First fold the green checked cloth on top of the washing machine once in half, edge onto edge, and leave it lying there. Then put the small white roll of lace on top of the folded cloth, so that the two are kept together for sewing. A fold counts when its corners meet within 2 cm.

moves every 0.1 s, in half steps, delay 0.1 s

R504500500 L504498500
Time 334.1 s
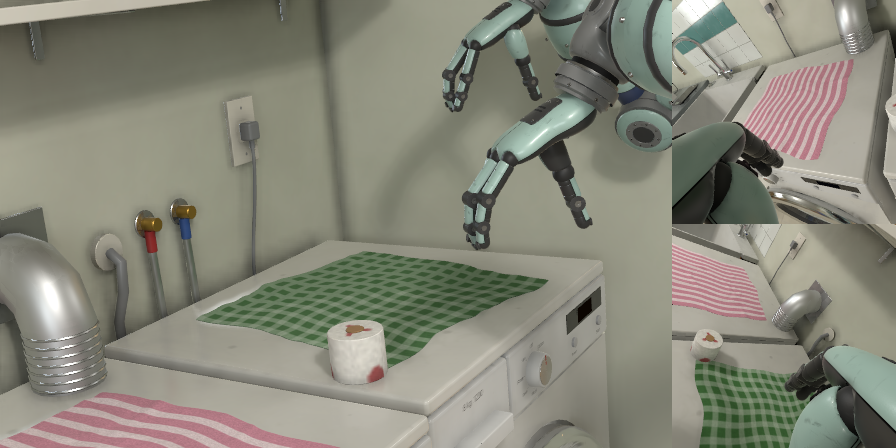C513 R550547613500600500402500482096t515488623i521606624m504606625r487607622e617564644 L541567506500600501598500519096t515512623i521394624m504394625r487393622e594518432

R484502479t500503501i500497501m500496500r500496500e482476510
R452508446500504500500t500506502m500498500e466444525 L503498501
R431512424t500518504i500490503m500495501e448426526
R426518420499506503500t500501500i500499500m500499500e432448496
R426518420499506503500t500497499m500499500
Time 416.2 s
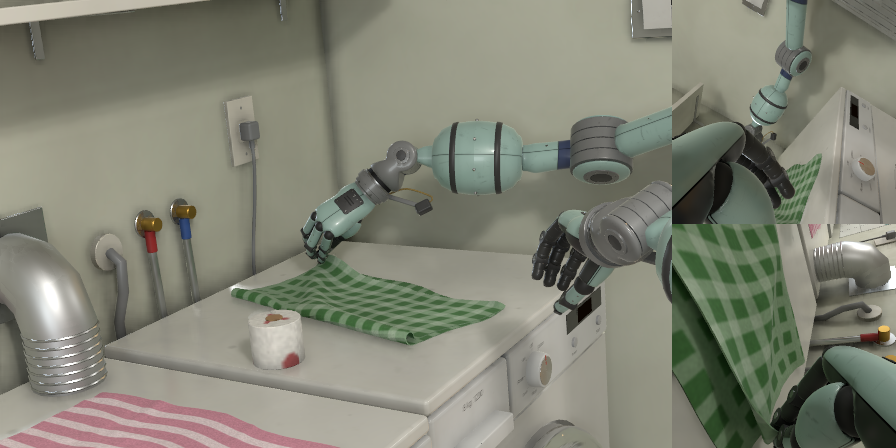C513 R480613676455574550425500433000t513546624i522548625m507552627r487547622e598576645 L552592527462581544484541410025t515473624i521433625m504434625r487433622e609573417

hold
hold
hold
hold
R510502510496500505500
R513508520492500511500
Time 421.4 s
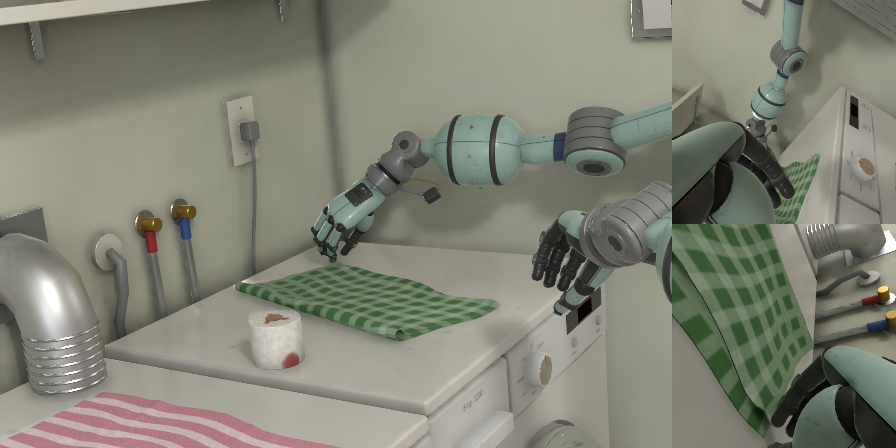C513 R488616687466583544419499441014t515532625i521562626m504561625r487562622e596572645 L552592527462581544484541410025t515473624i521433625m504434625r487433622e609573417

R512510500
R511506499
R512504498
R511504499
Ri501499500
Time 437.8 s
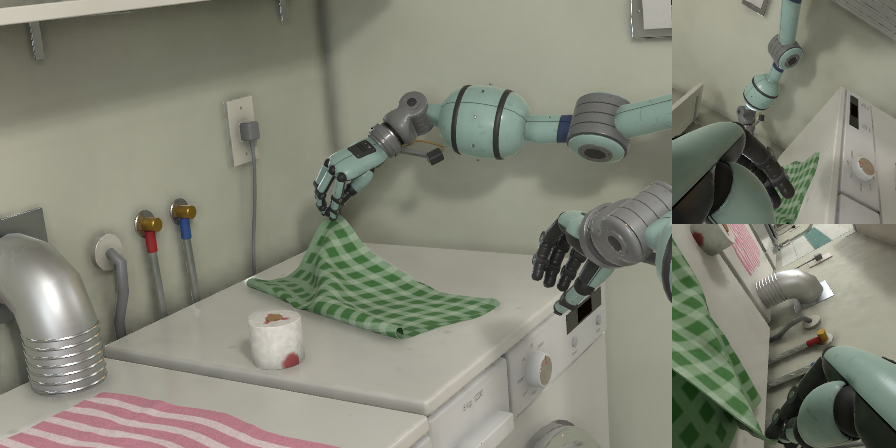C513 R487596679452585522427476436000t512552623i522547625m502551627r487547622e599568650 L552592527462581544484541410025t515473624i521433625m504434625r487433622e609572416

R492522486502504504500
R493526492502504504500
R499528498504504503500
R501526502504504503500
R505516502
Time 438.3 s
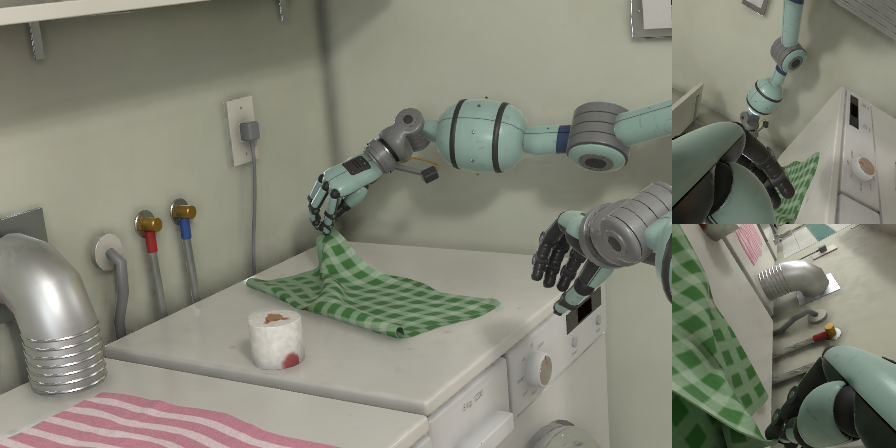C513 R484602678451583526426476437000t512552623i522547625m502551627r487547622e598571648 L552592527462581544484541410025t515473624i521433625m504434625r487433622e609572416

hold
hold
hold
hold
R515504510503506496500
R522510524508510493500
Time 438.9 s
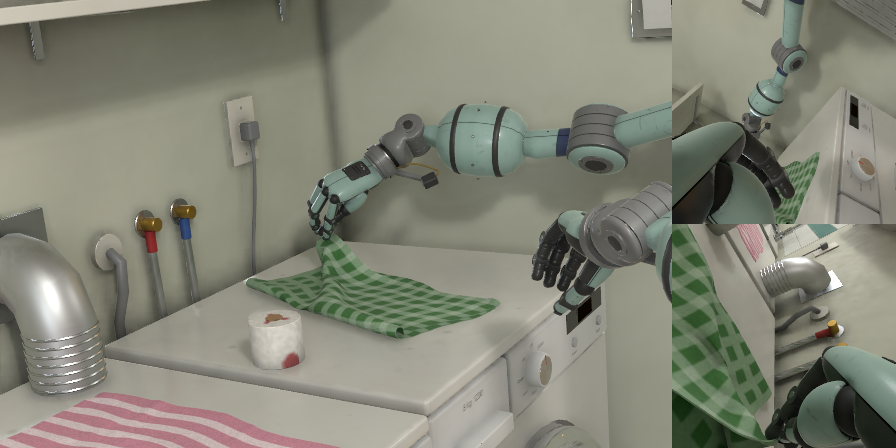C513 R483604678451583527425476438000t512552623i522547625m502551627r487547622e598572647 L552592527462581544484541410025t515473624i521433625m504434625r487433622e609572416

R528516530510510492500
R528522530510510492500
R526526531510510492500
R523528529510510492500
R519526522
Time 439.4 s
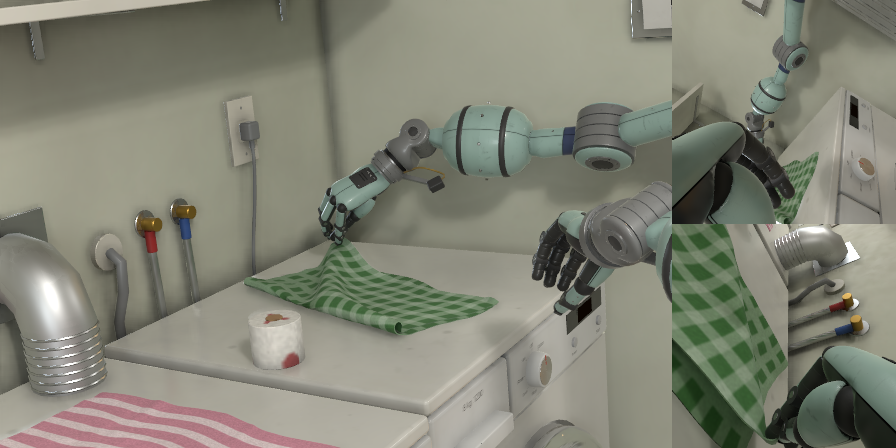C513 R488609687460584538419487443000t512552623i522547625m502551627r487547622e601572649 L552592527462581544484541410025t515473624i521433625m504434625r487433622e609572416

R516524516504504498500
R515520510
R513514507500500500500
R511506503
hold
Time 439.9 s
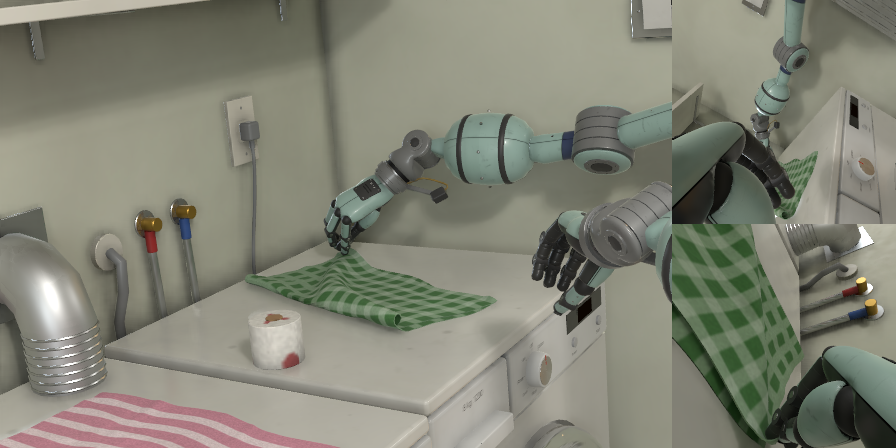C513 R490615691462583540417490445000t512552623i522547625m502551627r487547622e600573648 L552592527462581544484541410025t515473624i521433625m504434625r487433622e609572416

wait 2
Rt507527485i496483491m503487493r500502500
Rt505509495i498495497m502496496r500508500
Rt504488501i500508500m501507499r500511500
Rt504483502i499513501m502511499r500513500
Rt504478502i499517501r500510500
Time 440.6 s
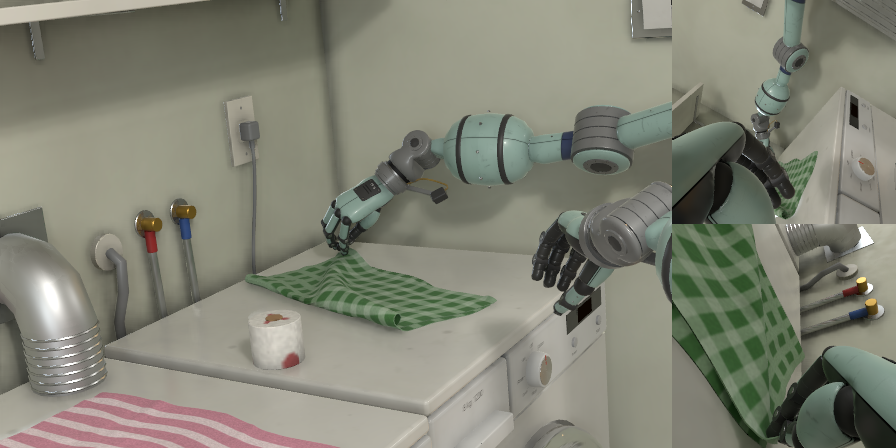C513 R490615691462583540417490445000t512552621i522548623m503555626r487555622e600573648 L552592527462581544484541410025t515473624i521433625m504434625r487433622e609572416

Rt505473504i499519502
Rt503484502i499510501
Rt500497501i500501501
Rt499504500i500497500
Ri500496500
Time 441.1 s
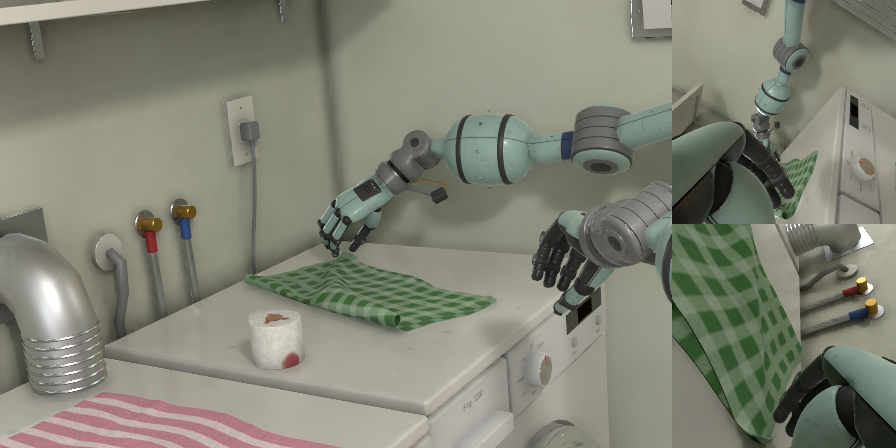C513 R490615691462583540417490445022t516527625i521566626m504562626r487563622e600573648 L552592527462581544484541410025t515473624i521433625m504434625r487433622e609572416

hold
hold
R511500499508504493500
R513504499518508488500
R516504505524510485500
R516504509522510486500
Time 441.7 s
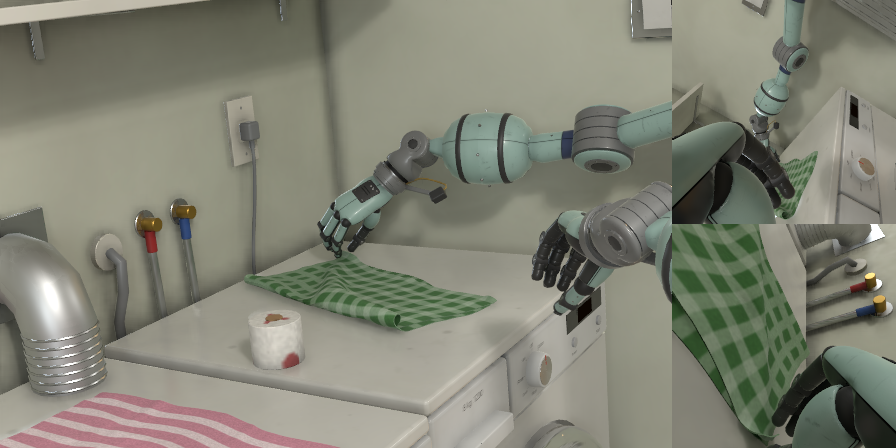C513 R491616692467583546416497446016t515531624i521563626m504562626r487563622e600572649 L552592527462581544484541410025t515473624i521433625m504434625r487433622e609572416

R517502514513506491500
R517502514
R517504514
R515504510
R513504507
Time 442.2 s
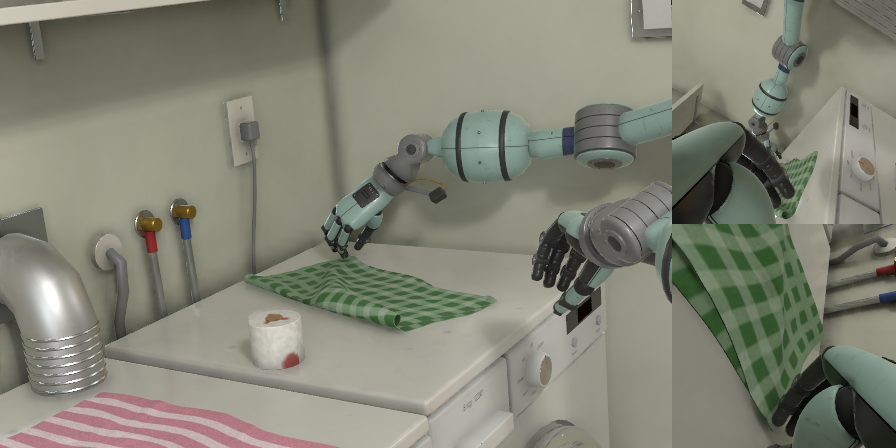C513 R493617695476579556414508450016t515531624i521563626m504562626r487563622e601571650 L552592527462581544484541410025t515473624i521433625m504434625r487433622e609572416

R510506501500502500500
hold
hold
Ri501500500
hold
R509502500
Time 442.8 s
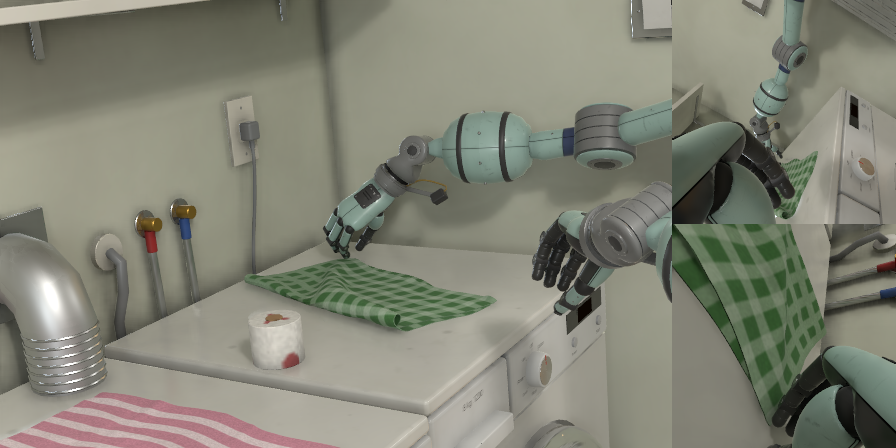C513 R494617697476579556413508451016t515531624i521562625m504562626r487563622e601571649 L552592527462581544484541410025t515473624i521433625m504434625r487433622e609572416

R509498500
R511496499
R513496499
R513498499
R512500500
R508502498
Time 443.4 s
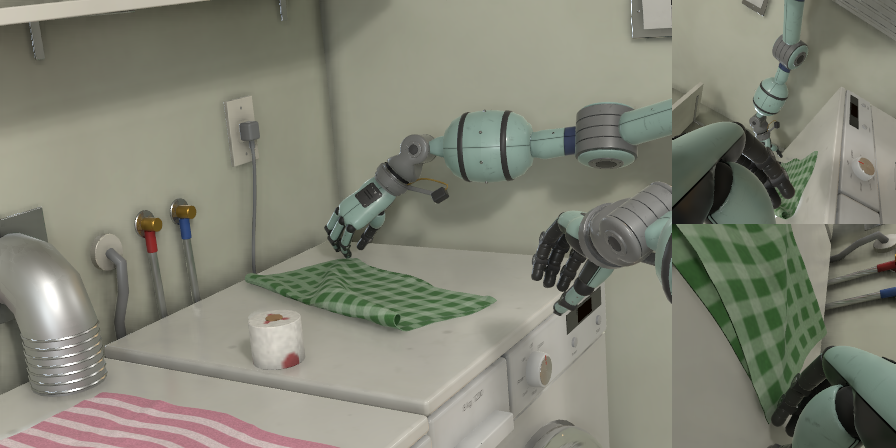C513 R495617697476579556413509451016t515531624i521562626m504562626r487563622e601571650 L552592527462581544484541410025t515473624i521433625m504434625r487433622e609572416

R503502494
R498502492
R495500491
R494498489
R498492492500500500500i500503501
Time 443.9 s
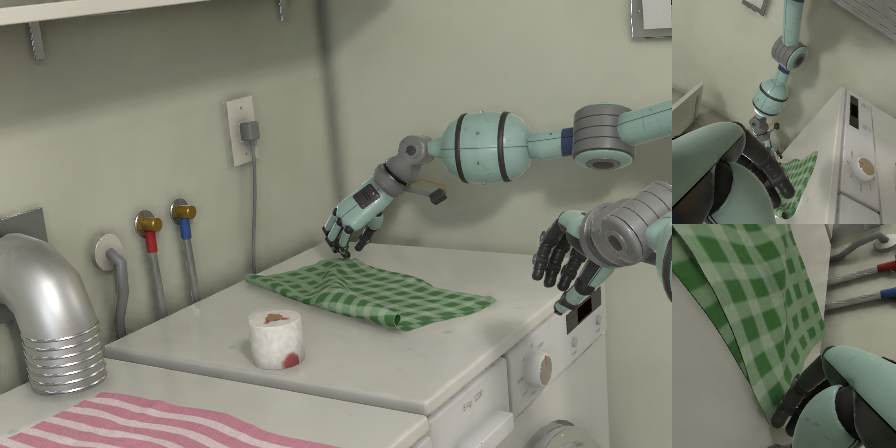C513 R493617696476579556413508451015t515531624i521560625m504562626r487563622e600571649 L552592527462581544484541410025t515473624i521433625m504434625r487433622e609572416

R505484497
R512472500
R513460502i500500499
R512448500497496499500
R511444499494494497500i500499500
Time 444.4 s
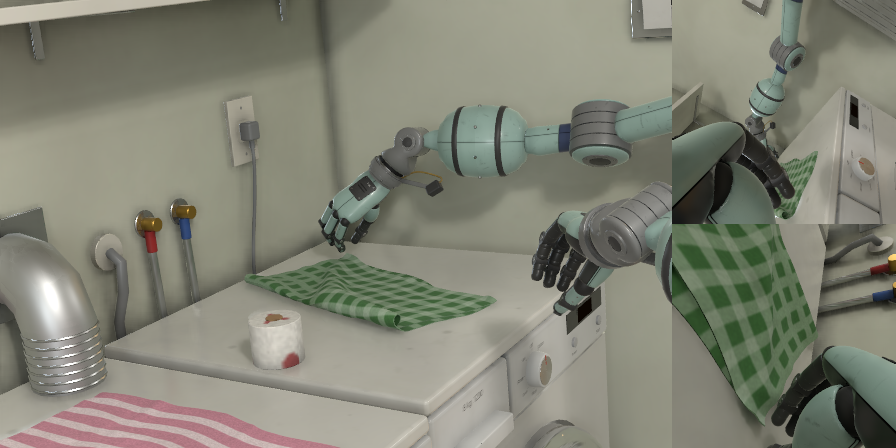C513 R493613696476580556413509451016t515531624i521563626m504562626r487563622e599569649 L552592527462581544484541410025t515473624i521433625m504434625r487433622e609572416

R511464499
R508486498497498499500
R508498498
hold
R508500498498502501500t500499500i500502500m500502500r500501500
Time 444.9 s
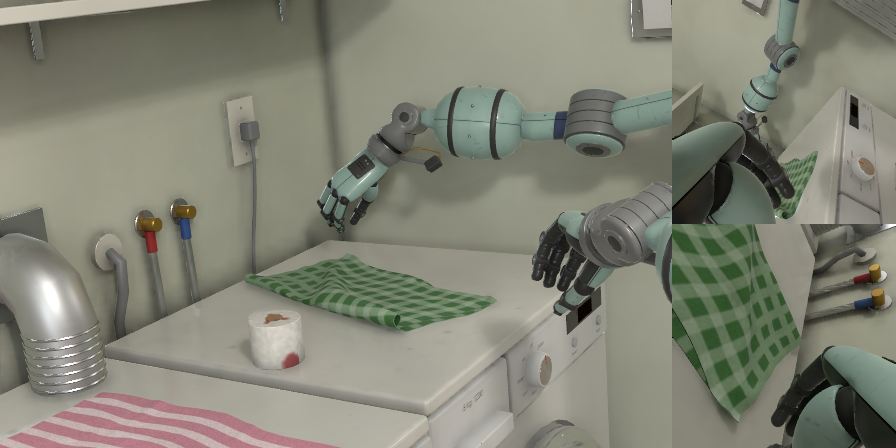C513 R493605696476582552415509447016t515531624i521562626m504562626r487563622e598566649 L552592527462581544484541410025t515473624i521433625m504434625r487433622e609572416

R505500497493506504500t500495500i500505500m500505500r500505500
R502502495488510507500t500492500i500508500m500508500r500508500
R501504493484512509500t500490500i500510500m500510500r500511500
R502506492483514511500t500489500i500511500m500511500r500511500
R503508489483514511500t500490500i500510500m500510500r500509500
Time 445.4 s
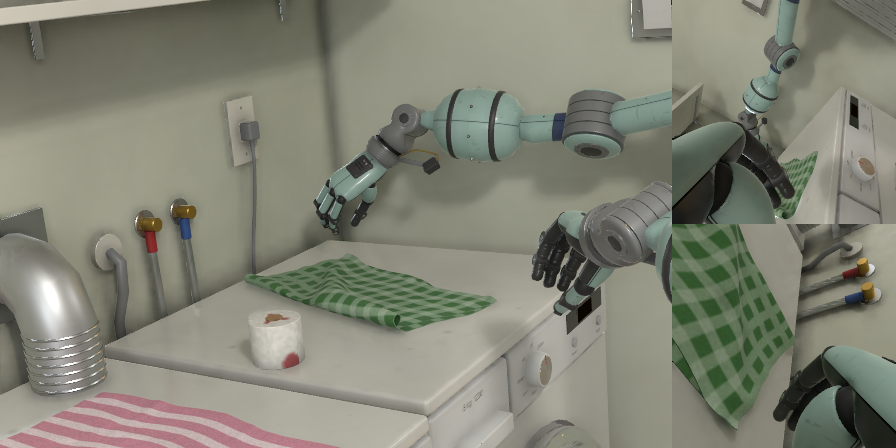C513 R492606695476585547412501452031t515524624i521570626m504570626r487570622e597566648 L552592527462581544484541410025t515473624i521433625m504434625r487433622e609572416

R505512488484514509500
R505516488482514510500
R505518488482514510500
R504520491481514511500
R505518493481514511500
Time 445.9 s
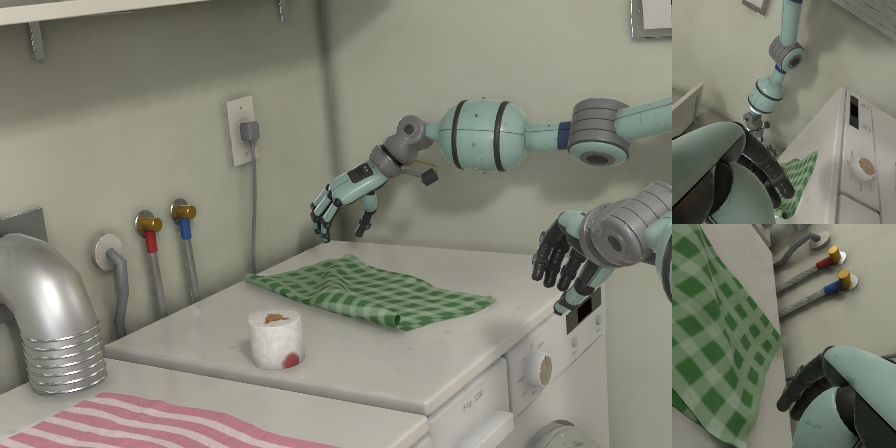C513 R490609693473589537408487464050t515514624i521579626m504580626r487579622e599570649 L552592527462581544484541410025t515473624i521433625m504434625r487433622e609572416

R508520493482514510500
R508518493485512510500e488508486
R509516495487510509500
R509512500489510506500
R508506498493506504500
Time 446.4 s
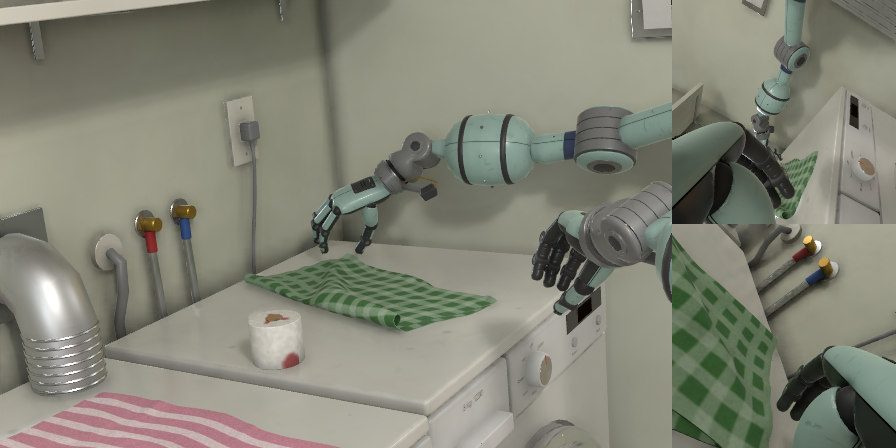C513 R489615691468591526406474478050t515514624i521579626m504580626r487579622e601573649 L552592527462581544484541410025t515473624i521433625m504434625r487433622e609572416

hold
hold
hold
R503498494
R497498490
R493498488
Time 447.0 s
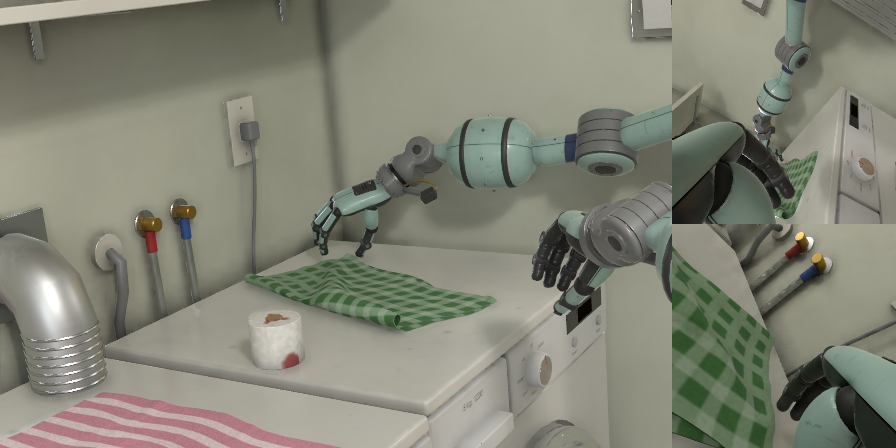C513 R489615691468591525406472480050t515514624i521579626m504580626r487579622e601574649 L552592527462581544484541410025t515473624i521433625m504434625r487433622e609572416

R493498488
R495498487
R497496490
R502496492
hold
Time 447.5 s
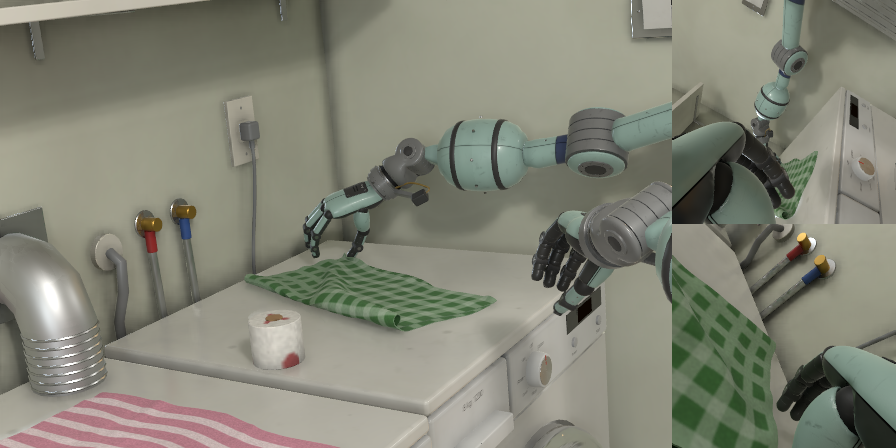C513 R485616689468591525406472480050t515514624i521579626m504580626r487579622e596573645 L552592527462581544484541410025t515473624i521433625m504434625r487433622e609572416

hold
hold
hold
R517496502
R523496505
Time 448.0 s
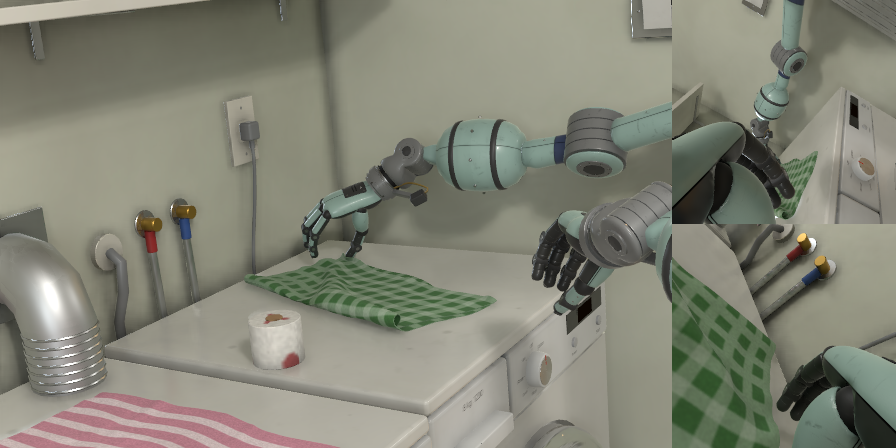C513 R485615689468591525406472480050t515514624i521579626m504580626r487579622e597573646 L552592527462581544484541410025t515473624i521433625m504434625r487433622e609572416

R527494508501502497500
R524490507502502492500
R518478504502500487500
R511470499503500485500
R508476498501500490500
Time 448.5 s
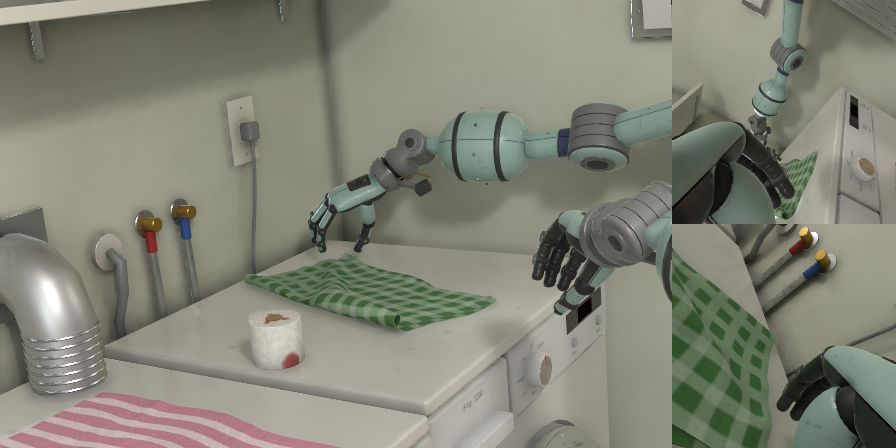C513 R489613691474593526404479480050t515514624i521579626m504580626r487579622e598571648 L552592527462581544484541410025t515473624i521433625m504434625r487433622e609572416

hold
hold
R510498497500500500500
R509498495
hold
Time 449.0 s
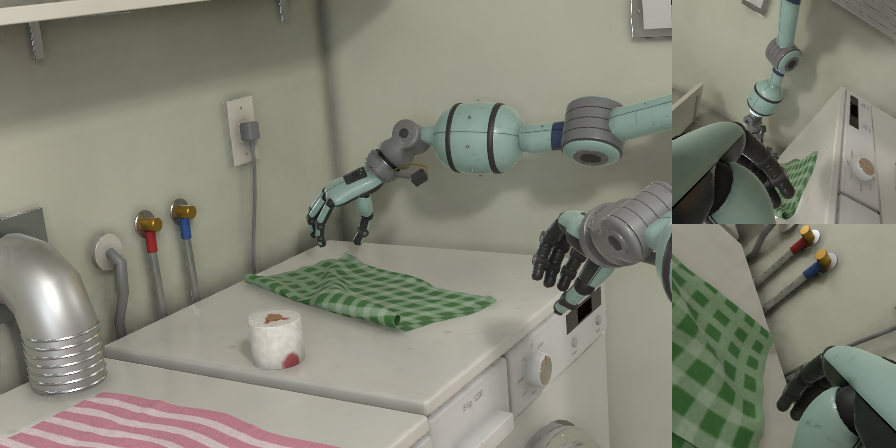C513 R489611691477594526404482480050t515514624i521579626m504580626r487579622e596568647 L552592527462581544484541410025t515473624i521433625m504434625r487433622e609572416

hold
hold
R504476475496504497500t500497500i500503500m500503500r500503500
R500452450493510495500t500494500i500506500m500506500r500507500
R495442425490512494500t500491500i500509500m500509500r500510500
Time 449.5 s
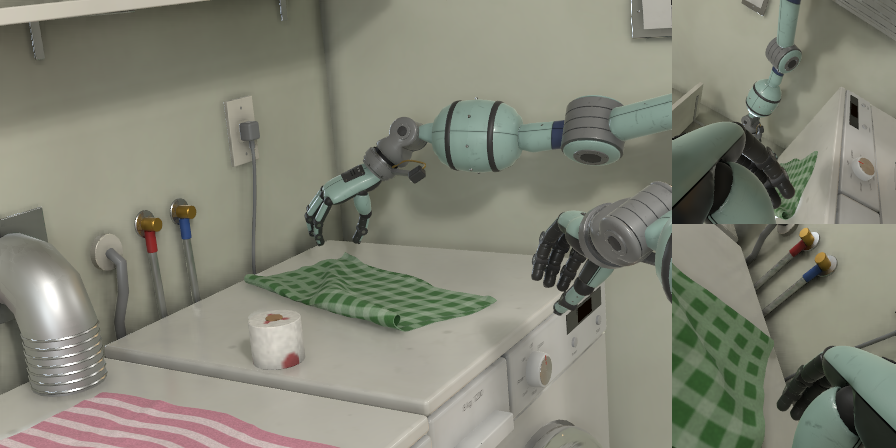C513 R488608688479595525403484482053t515513624i521581626m504581626r487581622e596568647 L552592527462581544484541410025t515473624i521433625m504434625r487433622e609572416

R493448413490512494500t500489500i500511500m500510500r501511500
R487456402491510496500t500488500i500511500m500511500r501511500
R485460399491508496500t500488500i500511500m500511500r500511500
R485464399491508496500t500489499m500511499r500510500
R486468396491508496500t500494500i500506500
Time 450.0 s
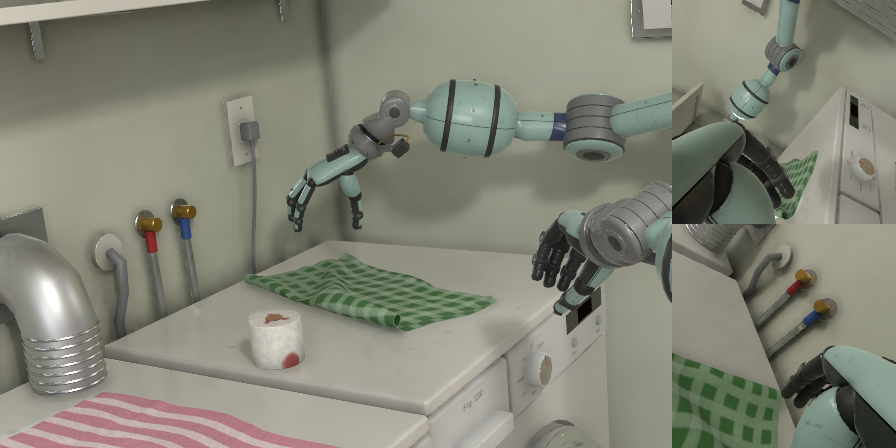C513 R484597664486597519401488492087t515496625i521598626m504597626r488598622e597567648 L552592527462581544484541410025t515473624i521433625m504434625r487433622e609572416

R485474394491508496500t500497500
R487480393491506496500m500501500e448498451
R488486395491506496500e448500446
R486490396494508497500e446504439
R486496391493506495500
